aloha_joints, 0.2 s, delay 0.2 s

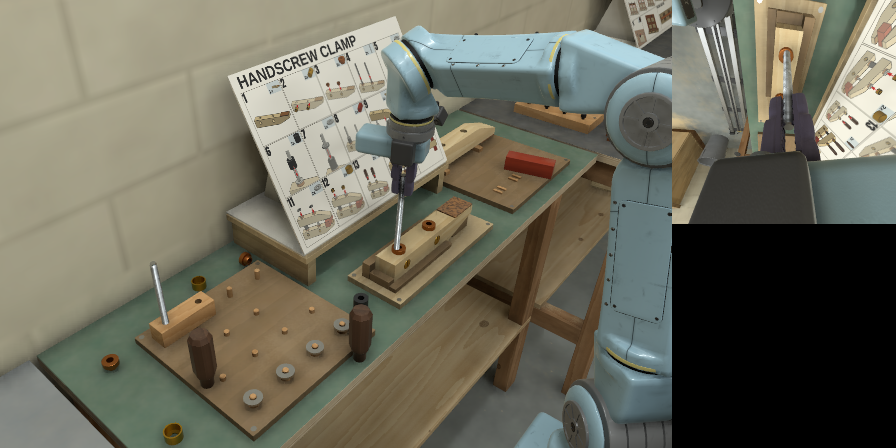R joints 44 7 39 98 -31 91 -141, 455 -62 182, 1 0 -100, 94 34 1, 8. Torso joints 300. Base. Camera 14 614 665, 54 -62 -57, -76 -65 0
[0.772, 0.115, 0.684, 1.716, -0.545, 1.587, -2.459, 0.12, 0.300, 0.000, 0.000, 0.000]

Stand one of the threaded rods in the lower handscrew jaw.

[0.767, 0.136, 0.682, 1.705, -0.564, 1.598, -2.459, 0.00, 0.300, 0.000, 0.000, 0.000]
